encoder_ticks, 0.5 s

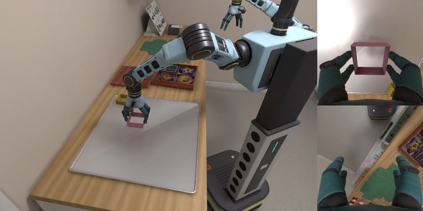R joints 96 30 -68 73 -92 115 133, 540 -179 1161, 0 0 -100, 0 100 0, 112, tips 19 -66 131, 19 66 131, -19 66 131, -19 -66 131. L joints 37 132 -85 102 -58 50 19, 147 639 946, 0 1 -100, 52 86 1, 75, tips 18 46 131, 19 -45 131, -19 -45 131, -19 46 131. Torso joints 729. Base. Camera -546 816 1589, 72 -30 -63, -39 -92 0
3140,2387,1270,2875,997,3357,3566,112,19,-66,131,19,66,131,-19,66,131,-19,-66,131,2469,3548,1084,3204,1384,2620,2263,75,18,46,131,19,-45,131,-19,-45,131,-19,46,131,729,0,0,2048

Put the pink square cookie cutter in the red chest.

3140,2387,1271,2876,997,3357,3567,112,19,-66,131,19,66,131,-19,66,131,-19,-66,131,2367,3515,1263,3336,1310,2602,2494,60,18,43,131,19,-41,131,-19,-42,131,-19,41,131,729,0,0,2048
